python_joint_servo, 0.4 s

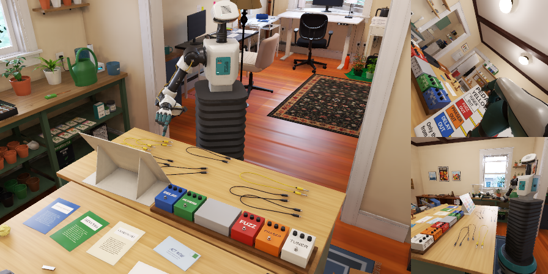R joints -6 33 120 -10 -34 29, 508 -363 235, 70 -22 -68, 71 9 70, 72, tips 15 -12 123, 16 106 124, 7 44 74, -10 40 66, -21 39 60. Torso joints 430. Base. Camera 2079 -318 1051, -87 9 -48, 10 99 0
arm.servo_j([-0.113, 0.574, 2.086, -0.173, -0.599, 0.512])
arm.gripper.move(0.072)
arm.move_thumb(0.015, -0.012, 0.123)
arm.move_index(0.016, 0.106, 0.124)
arm.move_middle(0.007, 0.044, 0.074)
arm.move_ring(-0.010, 0.040, 0.066)
arm.move_little(-0.021, 0.039, 0.060)
torso.move(0.430)
base.move(0.000, 0.000, 0.000)

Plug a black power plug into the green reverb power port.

arm.servo_j([-0.109, 0.595, 2.113, 0.035, -0.940, 0.743])
arm.gripper.move(0.071)
arm.move_middle(0.006, 0.044, 0.075)
